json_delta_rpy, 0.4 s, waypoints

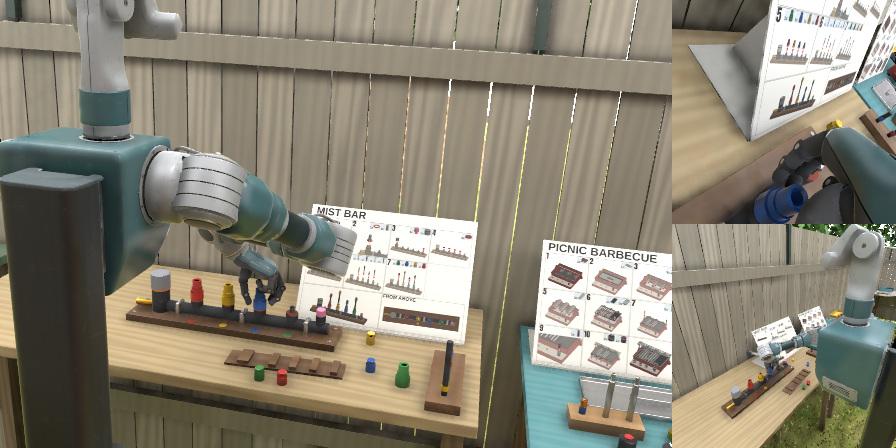R 526 -95 84, -1 0 -100, 46 -89 0, 38, tips 15 20 124, 23 73 126, 6 73 126, -10 40 66, -21 39 59. Base. Camera -869 -568 745, 93 20 -30, 22 -97 5

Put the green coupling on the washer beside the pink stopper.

{"arm": {"position": {"x": -2.7, "y": -8.5, "z": 54.1}, "rotation": {"roll": 0.1, "pitch": -0.1, "yaw": 0.5}, "grip": 0.44, "thumb": {"thumb_x": 0.0, "thumb_y": -2.0, "thumb_z": 1.0}, "index": {"index_x": 0.0, "index_y": 2.0, "index_z": 0.0}, "middle": {"middle_x": 0.0, "middle_y": 2.0, "middle_z": 0.0}, "ring": {"ring_x": 0.0, "ring_y": -0.1, "ring_z": 0.0}, "little": {"little_x": 0.2, "little_y": 0.0, "little_z": 0.0}}}
